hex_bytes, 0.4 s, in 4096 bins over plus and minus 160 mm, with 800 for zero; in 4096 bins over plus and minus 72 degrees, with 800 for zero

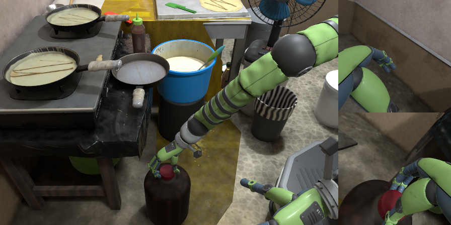R -4 881 630, -1 100 -1, -99 -1 -17, 60, tips 14 3 146, 23 76 144, 6 78 144. L 118 480 263, -70 57 42, 54 5 84, 118, tips 15 27 141, 23 -110 144, 6 -110 144. Camera 1164, 0 67 74, 100 0 0

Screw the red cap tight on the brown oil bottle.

81380C8118087FABB49FD800800800800800800800800800801801801800800800000800800800800800800800800800
